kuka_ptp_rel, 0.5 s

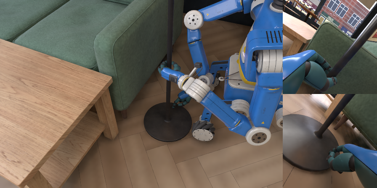R joints 75 6 -134 96 -164 64 -38, 375 26 30, 0 0 -100, 97 22 0, 0, tips 33 78 94, 29 110 121, 5 40 64. L joints -9 14 12 139 65 -62 51, 449 148 447, 21 -95 -21, -98 -22 0, 15, tips 15 -33 123, 18 -62 125, 4 -64 125. Torso joints 12. Camera 296 984 1171, 23 -64 -74, -96 -27 -6

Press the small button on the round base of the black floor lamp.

R: PTP_REL {A1 1.20, A2 0.78, A3 0.60, A4 1.99, A5 0.44, A6 0.68, A7 -0.17}
R: SET_index({index_x 0.5, index_y -1.3, index_z 0.6})
L: PTP_REL {A1 0.06, A2 0.02, A3 0.03, A4 0.02, A5 -0.02, A6 -0.05, A7 0.09}
L: GRIP(0.2)
L: SET_thumb({thumb_x 1.1, thumb_y -1.8, thumb_z -0.5})
